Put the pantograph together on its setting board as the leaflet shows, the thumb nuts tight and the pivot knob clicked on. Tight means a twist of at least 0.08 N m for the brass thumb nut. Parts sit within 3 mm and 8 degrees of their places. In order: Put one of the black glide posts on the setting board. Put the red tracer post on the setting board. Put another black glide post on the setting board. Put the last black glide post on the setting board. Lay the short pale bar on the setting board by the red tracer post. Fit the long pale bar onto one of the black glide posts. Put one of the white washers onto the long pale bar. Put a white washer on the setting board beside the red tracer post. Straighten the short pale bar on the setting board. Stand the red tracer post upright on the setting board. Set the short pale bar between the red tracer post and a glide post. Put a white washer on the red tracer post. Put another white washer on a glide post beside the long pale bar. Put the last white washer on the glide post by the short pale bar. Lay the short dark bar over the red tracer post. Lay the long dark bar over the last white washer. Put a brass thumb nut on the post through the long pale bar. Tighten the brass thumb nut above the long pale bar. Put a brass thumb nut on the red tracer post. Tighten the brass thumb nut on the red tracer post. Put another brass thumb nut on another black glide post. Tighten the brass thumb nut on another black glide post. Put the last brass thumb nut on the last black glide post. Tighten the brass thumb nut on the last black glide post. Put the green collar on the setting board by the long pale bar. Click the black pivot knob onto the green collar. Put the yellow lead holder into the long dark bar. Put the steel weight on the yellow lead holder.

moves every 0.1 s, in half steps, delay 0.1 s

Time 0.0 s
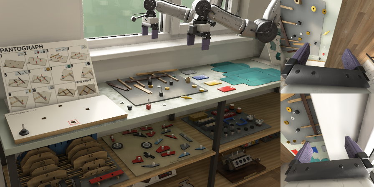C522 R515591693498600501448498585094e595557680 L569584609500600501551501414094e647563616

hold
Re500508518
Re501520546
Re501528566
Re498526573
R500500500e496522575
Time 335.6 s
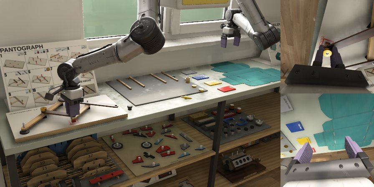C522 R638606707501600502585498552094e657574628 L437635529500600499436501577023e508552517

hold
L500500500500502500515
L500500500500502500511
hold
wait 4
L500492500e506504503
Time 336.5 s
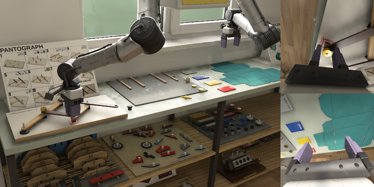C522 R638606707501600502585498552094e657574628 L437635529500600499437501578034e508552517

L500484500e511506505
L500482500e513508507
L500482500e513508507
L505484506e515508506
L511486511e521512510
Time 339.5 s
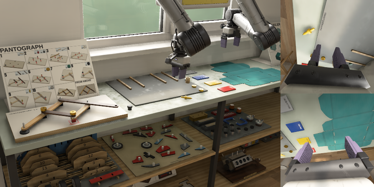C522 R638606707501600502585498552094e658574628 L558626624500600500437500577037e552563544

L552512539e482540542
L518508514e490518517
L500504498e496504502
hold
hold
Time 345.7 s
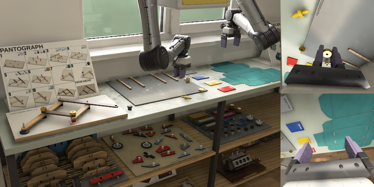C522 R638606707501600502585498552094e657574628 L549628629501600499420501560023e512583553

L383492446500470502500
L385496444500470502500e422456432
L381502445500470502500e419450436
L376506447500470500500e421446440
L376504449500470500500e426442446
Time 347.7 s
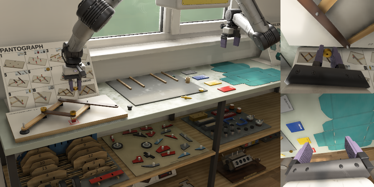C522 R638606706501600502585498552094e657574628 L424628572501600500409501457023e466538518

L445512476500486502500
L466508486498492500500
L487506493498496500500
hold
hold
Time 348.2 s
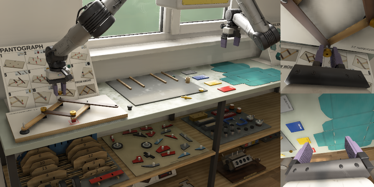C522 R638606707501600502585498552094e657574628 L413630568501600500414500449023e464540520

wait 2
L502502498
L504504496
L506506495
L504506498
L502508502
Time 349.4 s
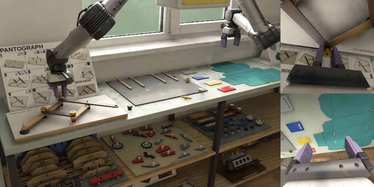C522 R638606707501600502585498552094e657574628 L414634568501600500414500449023e464542521

L500508500
L500506500
hold
hold
L498502500502542500500
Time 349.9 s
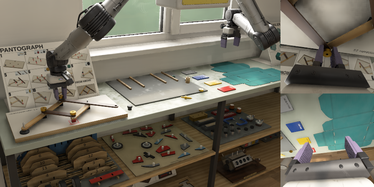C522 R638606706501600502585498552094e657574628 L414635568501600500414500449023e464543522

L498504500502582500500
L498502500500600500500
L498502500500602500500
L498502502500604500500
L498502502500602500500
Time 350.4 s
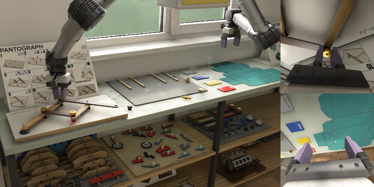C522 R638606706501600502585498552094e657574628 L414635568501600500405501530023e453532523

L500502502500602500500
L500502502500602500500
L500502504500602500500
L498502504500602500500
L500502504500602500500
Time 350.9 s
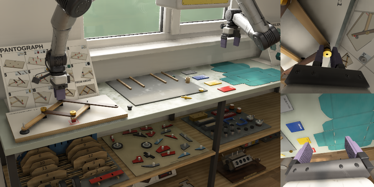C522 R638606706501600502585498552094e657574628 L414635567501600498466502594023e441522529

L500502504500602500500e465474528
L500502504502602500500
L500504502502594500515
L500504502500560500509
L502502502500524500500
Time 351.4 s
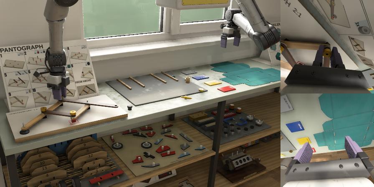C522 R637606706501600502585498552094e658574628 L414635567500600498545501589023e432515537

hold
hold
hold
L498500500500492500500
L500500500500456500500e516512484
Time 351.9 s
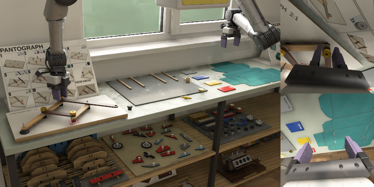C522 R638606707501600502585498552094e658574628 L414635567500600499545501589032e433516537

L500498500500416500500
L502500498500396500500e540528463
L500500498500394502500
L502500498500394500500
L500500500500394500500
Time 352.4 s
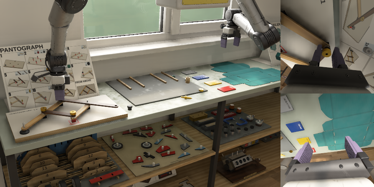C522 R638606706501600502585498552094e657574628 L415635568500600499461501592032e442522529

L500500502500392500500
L500500502500392500500e550544476
L500500500498392500500
L500502500498394502500
L500502500500394502500
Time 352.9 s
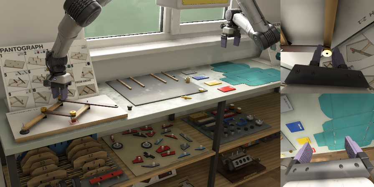C522 R638606707501600502585498552094e657574628 L414635568501600499402501520032e454533523

L500502500500394500500
L502500500500392500500
L500500502500392502500
L500500500500394502500
L500500500500394500500
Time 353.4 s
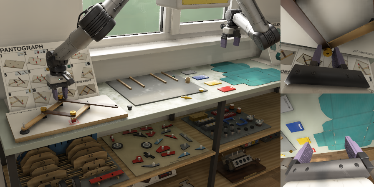C522 R638606707501600502585498552094e657574628 L413635568500600500428500430032e467546522

L500500502500392500500
L500502502500392500500
L500502500500394500500
L500500500500394500500
L500498500498394500500
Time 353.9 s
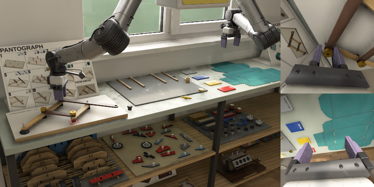C522 R638606707501600502585498552094e657574628 L413635567500600501517501402032e479559527

L500500500498400500468
L500502500500436502500
L500502500500476502500
hold
hold
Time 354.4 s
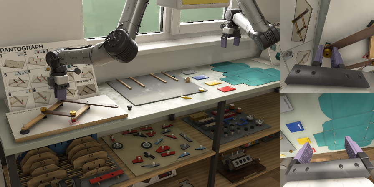C522 R638606707501600502585498552094e657574628 L413635567499600500561501421024e484566532

hold
L500498500500508500500
L498498500500544500500
L498500498500582500500
L498498498500602500500
L498498500500606500500
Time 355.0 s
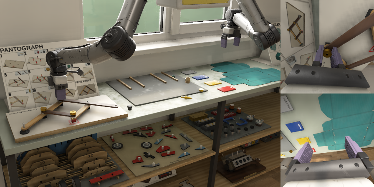C522 R638606706501600502585498552094e657574628 L413635567500600500526500403023e479559527

L500498502500608498500
L500500502500608498500
L500500502500606500500
L500500502502606500500
L502500500500608500500
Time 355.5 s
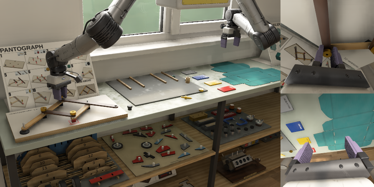C522 R638606706501600502585498552094e657574628 L413635568500600500435500424023e467546522

L502500500500608500500
L502500500500606498500
L500500500500606498500
L500500500500608500500
L500500500500608500500
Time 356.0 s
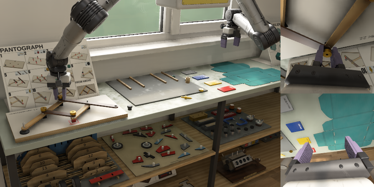C522 R638606706501600502585498552094e657574628 L414635568501600500401501511023e454533523

L500500500500606500500
L500500502500606500500
L498500502500606500500e456464523
L498500502500608500500
L498500502500608500500
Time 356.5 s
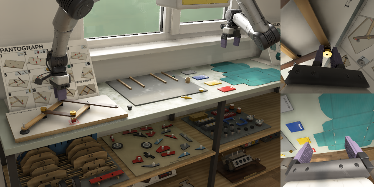C522 R638606706501600502585498552094e657574628 L415636568500600499453501588023e442522529

L498500502500606500500
L500500502500606500500e462472534
L500500502500600500514
L500500502500566500508
hold
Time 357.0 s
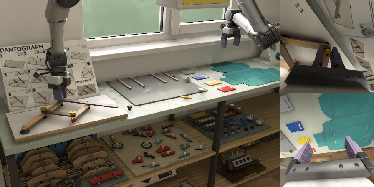C522 R638606706501600502585498552094e657574628 L415636567499600498542502591023e432515537

hold
hold
hold
hold
hold
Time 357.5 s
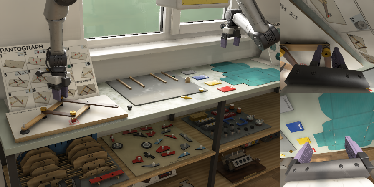C522 R638606707501600502585498552094e657574628 L415636567499600499546502589031e432515537

hold
L500500500500458500500e514508484
L500498500500414500500
L502500498500394500500e538526464
L500500500500394500500
L500500500500392500500
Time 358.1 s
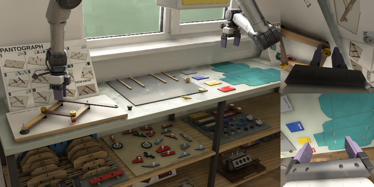C522 R638606707501600502585498552094e658574628 L415635567500600498489502599031e439520531

L500500500500392502500e551540466
L500500500500394502500
L500500500500394500500
L498500502500394500500
L498500502500392502500
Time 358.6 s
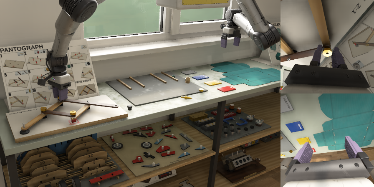C522 R638606707501600502585498552094e657574628 L414635568501600499412502547031e451531524

L502500502500392502500
L502500500500394500500
L500500500500394500500
L498500500500394500500
L500500500500392502500
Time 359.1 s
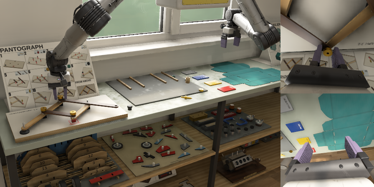C522 R638606707501600502585498552094e657574628 L414635568501600500411501454031e464543522

L500502500500392502500
L500502500500394500500
L500500500500394500500
L500500500500394500500
L500502500500392500500
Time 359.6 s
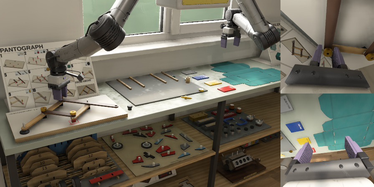C522 R638606707501600502585498552094e657574628 L413635568500600501488501401031e476556525

L500502500500392500500
L500500500498400500469
L500500500498438500500
L500500500500476500500
hold
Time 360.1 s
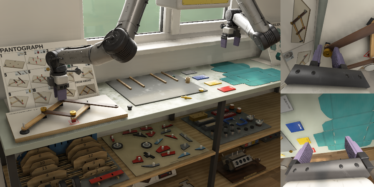C522 R638606707501600502585498552094e657574628 L414635567500600500560500420029e484566532

hold
hold
L498500500500508502500
L498500500500544500500
L498500500500582500500
